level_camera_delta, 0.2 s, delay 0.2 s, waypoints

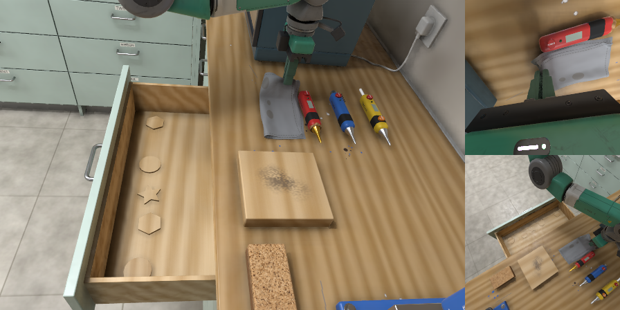R 197 464 698, 1 100 -8, 6 -8 -100, 4. Base. Camera 680, 9 73 67, 99 -12 0

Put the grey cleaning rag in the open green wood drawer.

R500476492500500501498 B500500500
